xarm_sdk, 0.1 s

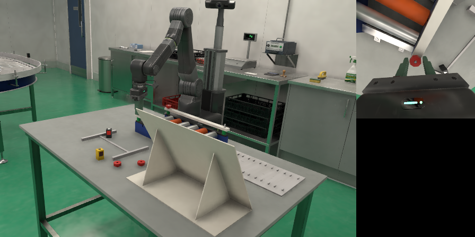R 503 54 116, 0 0 -100, 87 50 0, 38. Base. Camera 1420 1218 569, -68 -66 -31, -71 71 6
arm.set_servo_cartesian([503.2, 54.0, 116.1, 179.9, -0.2, 119.7])
arm.set_gripper_position(292)
base.move(0.0, 0.0, 0.0)

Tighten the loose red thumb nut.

arm.set_servo_cartesian([503.7, 53.6, 115.9, 180.0, -0.1, 120.3])
arm.set_gripper_position(196)
